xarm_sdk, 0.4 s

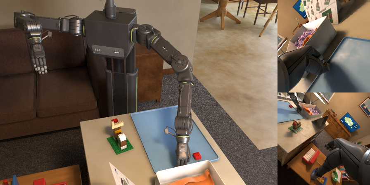R 440 -225 358, 0 0 -100, 79 61 0, 81, tips 13 -10 103, 18 89 104, 3 90 105, -11 90 102, -24 88 86. L 586 514 24, 0 1 -100, -97 -23 0, 3, tips 13 -28 105, 15 -51 106, 6 -37 56, -8 -34 51, -17 -32 46. Base. Camera 1500 554 1054, -80 -21 -57, -26 96 1
right.set_servo_cartesian([440.3, -225.1, 357.5, 180.0, 0.0, 127.5])
right.set_gripper_position(850)
right.move_thumb(12.5, -10.3, 103.3)
right.move_index(17.7, 89.0, 104.3)
right.move_middle(3.3, 89.5, 105.3)
right.move_ring(-10.5, 89.9, 102.2)
right.move_little(-23.7, 87.9, 85.7)
left.set_servo_cartesian([586.1, 514.0, 23.8, -179.8, 0.3, -76.7])
left.set_gripper_position(33)
left.move_thumb(12.8, -28.3, 104.5)
left.move_index(14.6, -51.1, 106.0)
left.move_middle(5.6, -36.9, 56.1)
left.move_ring(-7.8, -33.9, 50.6)
left.move_little(-16.8, -32.1, 46.0)
base.move(0.0, 0.0, 0.0)

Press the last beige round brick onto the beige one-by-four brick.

right.set_servo_cartesian([440.3, -224.9, 357.6, 180.0, 0.0, 127.5])
right.move_index(17.8, 89.0, 104.3)
right.move_ring(-10.6, 89.9, 102.2)
left.set_servo_cartesian([583.1, 506.9, 52.9, -179.9, 0.3, -78.0])
left.set_gripper_position(3)
left.move_thumb(14.5, -42.7, 99.7)
left.move_index(16.1, -34.4, 99.8)
left.move_middle(5.6, -36.9, 56.0)
left.move_ring(-8.0, -34.1, 50.8)
left.move_little(-16.3, -32.0, 45.9)
